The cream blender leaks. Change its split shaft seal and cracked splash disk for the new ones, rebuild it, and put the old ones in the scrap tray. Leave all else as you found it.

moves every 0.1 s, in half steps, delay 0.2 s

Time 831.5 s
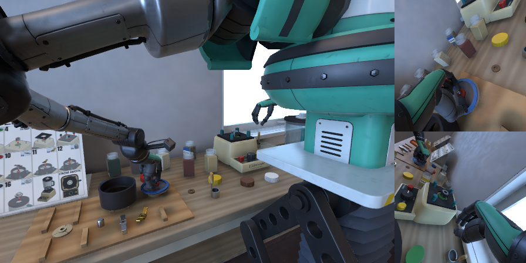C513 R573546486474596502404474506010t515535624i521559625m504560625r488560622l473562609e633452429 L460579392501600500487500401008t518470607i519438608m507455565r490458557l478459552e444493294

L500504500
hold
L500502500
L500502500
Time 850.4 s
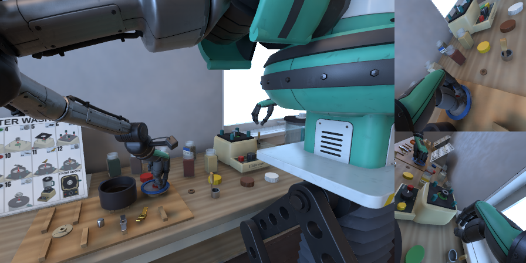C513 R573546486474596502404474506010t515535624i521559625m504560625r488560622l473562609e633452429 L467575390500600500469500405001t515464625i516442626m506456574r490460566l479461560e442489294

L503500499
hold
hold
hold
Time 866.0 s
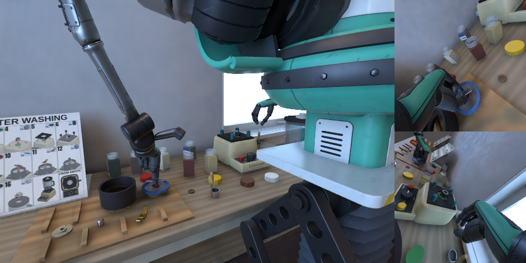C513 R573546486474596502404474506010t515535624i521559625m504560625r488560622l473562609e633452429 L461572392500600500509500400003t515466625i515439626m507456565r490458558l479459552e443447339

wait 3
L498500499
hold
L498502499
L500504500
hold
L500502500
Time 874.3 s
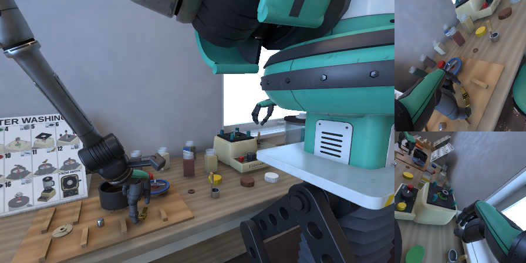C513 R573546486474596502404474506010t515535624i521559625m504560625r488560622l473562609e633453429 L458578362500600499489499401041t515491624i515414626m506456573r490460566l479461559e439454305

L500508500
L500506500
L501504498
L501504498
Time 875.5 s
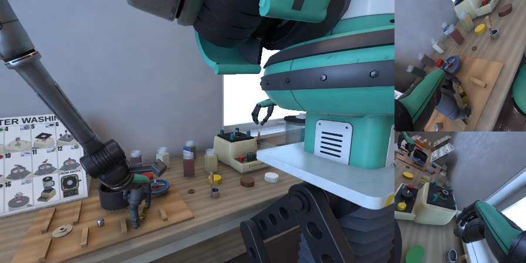C513 R573546486474596502404474506010t515535624i521559625m504560625r488560622l473562609e633453429 L458581361500600500489500401043t515493624i515414626m506456574r490460566l479461560e439457304

hold
hold
Li500500499
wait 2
Lt500496500i500505500
Li500507501
L498498499t500496500
Lt500496500i500505500
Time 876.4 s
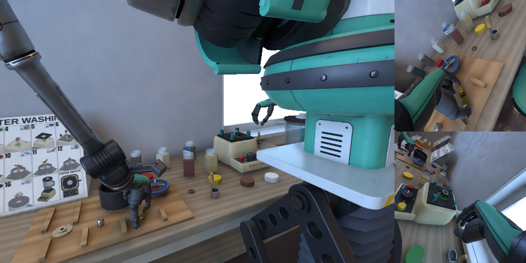C513 R573546486474596502404474506010t515535624i521559625m504560625r488560622l473562609e633453429 L458581361500600499489499401040t515491624i515416625m506456574r490460566l479461560e439457304

Lt500501500i500501500
Lt500497500i500503500m500500499r500500499l500500499
Lt500494500i500506500m500500497r500500497l500500497
hold
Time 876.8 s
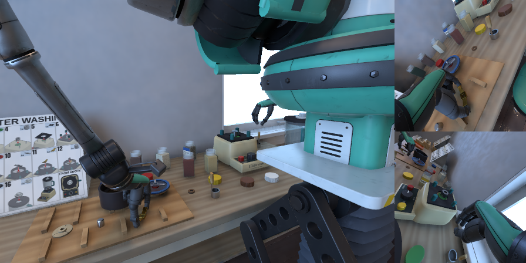C513 R573546486474596502404474506010t515535624i521559625m504560625r488560622l473562609e633453429 L458581361500600499489499401037t515490625i515420626m506456574r490460566l479461560e439457304

Lt501493499i501507499m500500497r500500497l500500497
Lm500500497r500500497
Lm500500497r500500497l500499498
Lt500493500m500500497r500500497l500499498
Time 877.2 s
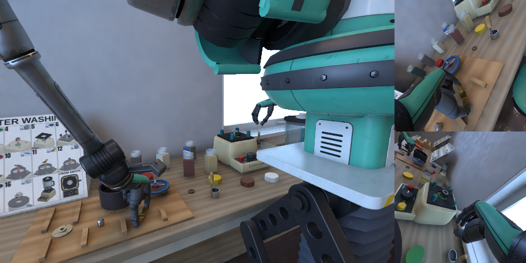C513 R573546486474596502404474506010t515535624i521559625m504560625r488560622l473562609e633453429 L458581361500600499489499401035t515488624i515421625m506456570r490460562l479461556e439457304

hold
Lm500500497r500499498l500499498
hold
hold
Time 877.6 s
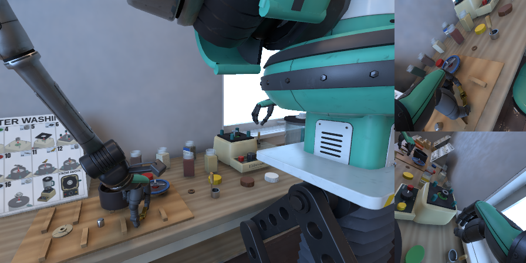C513 R573546486474596502404474506010t515535624i521559625m504560625r488560622l473562609e633453429 L458581361500600499489499401035t515488624i515421625m506456567r490460559l478459554e439457304

L500498500
L500496500
L500492500
L500488500
L502484501
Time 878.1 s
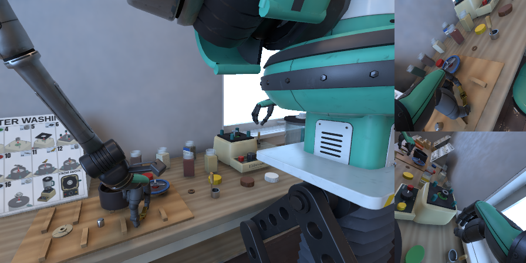C513 R573546486474596502404474506010t515535624i521559625m504560625r488560622l473562609e633453429 L458580361500600499489499401035t515488624i515421625m506456565r490459558l478459553e439456304

L502482501
L500480500
L500480500
L500482500
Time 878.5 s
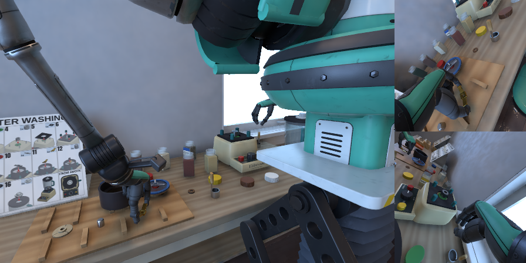C513 R573546486474596502404474506010t515535624i521559625m504560625r488560622l473562609e633453429 L458577362500600499489499401035t515488624i515421625m506456565r490459558l478459553e440452305

L499484502
L500490500
L500494500
hold
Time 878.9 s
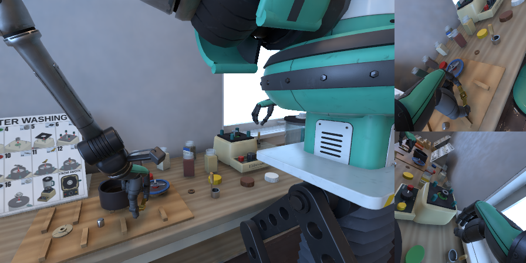C513 R573546486474596502404474506010t515535624i521559625m504560625r488560622l473562609e633453429 L458574362500600499489499401034t515488624i515421625m506456565r490459558l478459553e441449305

hold
hold
L502496501
L502490504500498500500
L503482509
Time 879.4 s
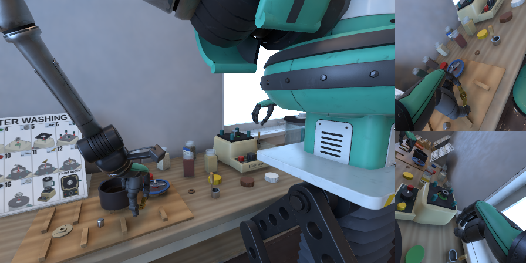C513 R573546486474596502404474506010t515535624i521559625m504560625r488560622l473562609e633453429 L458573362500600499489499401034t515488624i515421625m506456565r490459558l478459553e441449305

L503476514500496500500
L504472522
L503472527502496501500
L505480532500494500500
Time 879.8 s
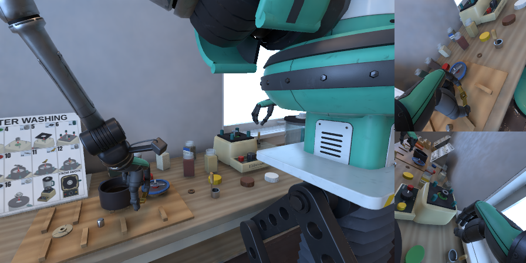C513 R573546486474596502404474506010t515535624i521559625m504560625r488560622l473562609e633453429 L458569365500600500492500400034t515488624i515421625m506456565r490459558l478459553e442444308

L504488537500492500500
L503494541500490500500
L502496543502490501500
L503498541500490500500
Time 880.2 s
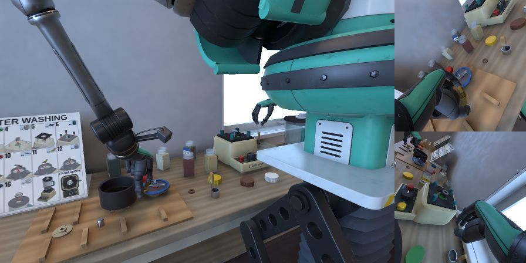C513 R573546486474596502404474506010t515535624i521559625m504560625r488560622l473562609e633453429 L459566372500600500497500400034t515488624i515421625m506456565r490459558l478459553e442441316

L503498541500492500500
L503498541500492500500
L503500541502492501500
L505502542502490501500
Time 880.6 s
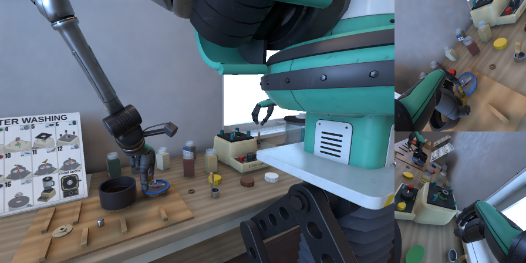C513 R573546486474596502404474506010t515535624i521559625m504560625r488560622l473562609e633453429 L460566380500600499503499400034t515488624i515421625m506456565r490459558l478459553e443441325

L507502543500490500500
L507506539
L504508529500496500500
L502508518
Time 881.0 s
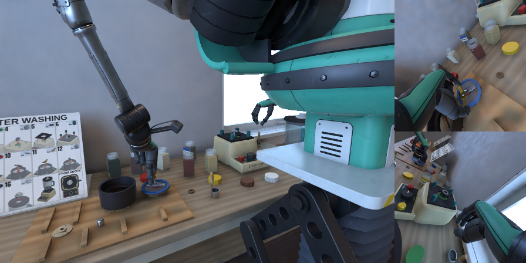C513 R573546486474596502404474506010t515535624i521559625m504560625r488560622l473562609e633452429 L461567389500600499509499400034t515488624i515421625m506456565r490459558l478459553e445441335

L502504511
hold
hold
hold
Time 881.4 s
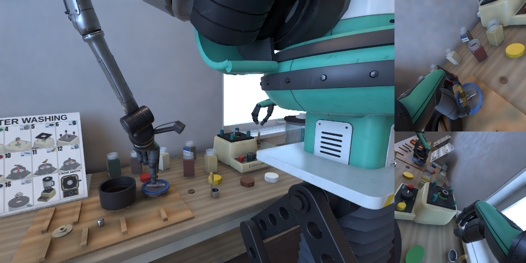C513 R573546486474596502404474506010t515535624i521559625m504560625r488560622l473562609e633453429 L461568392500600499510499400034t515488624i515421625m506456565r490459558l478459553e445442339

L500500500
L499500502
hold
L499500502
L499502502
hold
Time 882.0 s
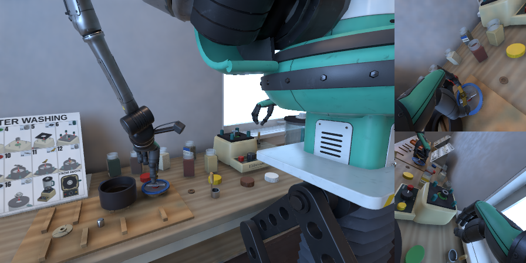C513 R573546486474596502404474506010t515535624i521559625m504560625r488560622l473562609e633453429 L461568392500600499510499400034t515488624i515421625m506456565r490459558l478459553e445443339

L499500502
hold
hold
hold
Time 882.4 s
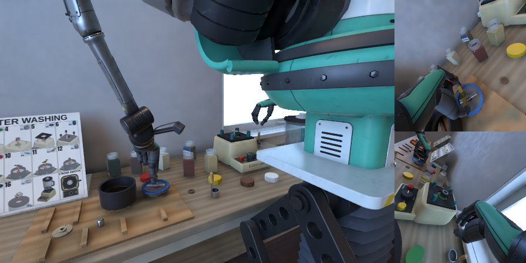C513 R573546486474596502404474506010t515535624i521559625m504560625r488560622l473562609e633453429 L461568392500600499510499400034t515488624i515421625m506456565r490459558l478459553e445443339

L501500498
hold
L501502498
L501504498
hold
L500502500
hold
L500502500
